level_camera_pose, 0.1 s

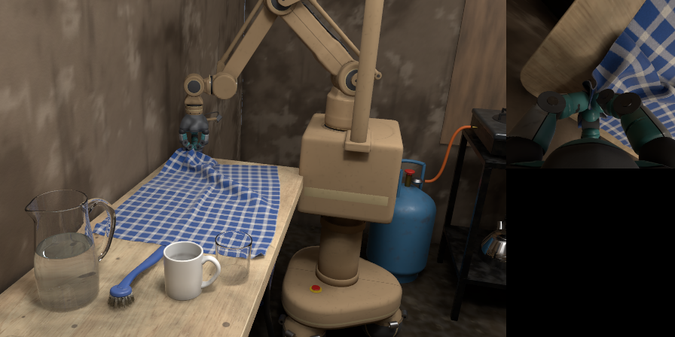R -188 524 1609, 0 100 -2, 8 -2 -100, 2, tips 0 -13 114, 10 6 113, -10 6 113. Camera 592, 1 35 94, 100 -4 0
R453631652500600498508498400002t500500500i500500500m500500500

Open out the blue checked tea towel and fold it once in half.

R453629651500600497507497400000t500508494i489494489m511494489
